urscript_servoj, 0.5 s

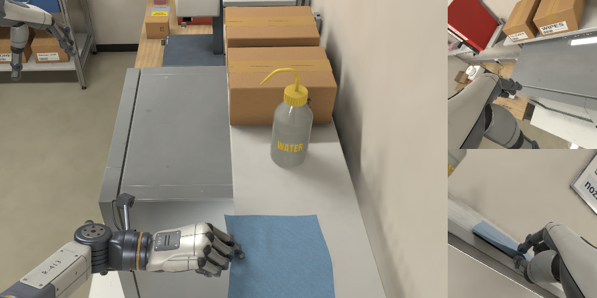R joints 39 107 -58 124 -2 -68 110, 417 -526 1452, 49 -55 -67, 46 -49 74, 0, tips 21 50 120, 23 61 126, 6 36 72, -9 33 67, -20 33 63. L joints 136 11 -88 83 98 -95 72, 414 -36 1623, 0 0 -100, -100 0 0, 96, tips 15 12 123, 21 -106 124, 4 -106 125, -13 -107 122, -28 -104 102. Torso joints 945. Camera 83 -827 2124, 53 50 -68, 69 -73 0
servoj([0.6845, 1.8660, -1.0097, 2.1716, -0.0265, -1.1904, 1.9254]) # right
rq_move(255) # right
set_thumb([0.021, 0.050, 0.120]) # right
set_index([0.023, 0.061, 0.126]) # right
set_middle([0.006, 0.036, 0.072]) # right
set_ring([-0.009, 0.033, 0.067]) # right
set_little([-0.020, 0.033, 0.063]) # right
servoj([2.3691, 0.1966, -1.5318, 1.4459, 1.7114, -1.6563, 1.2591]) # left
rq_move(0) # left
set_thumb([0.015, 0.012, 0.123]) # left
set_index([0.021, -0.106, 0.124]) # left
set_middle([0.004, -0.106, 0.125]) # left
set_ring([-0.013, -0.107, 0.122]) # left
set_little([-0.028, -0.104, 0.102]) # left
set_torso([0.945])

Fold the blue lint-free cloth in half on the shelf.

servoj([0.8797, 1.8632, -1.0202, 2.1199, 0.2784, -1.0928, 1.6481]) # right
set_thumb([0.019, 0.048, 0.122]) # right
set_index([0.021, 0.048, 0.122]) # right
set_middle([0.006, 0.035, 0.073]) # right
set_little([-0.019, 0.034, 0.063]) # right
servoj([2.3685, 0.1928, -1.5327, 1.4406, 1.7108, -1.6565, 1.2571]) # left
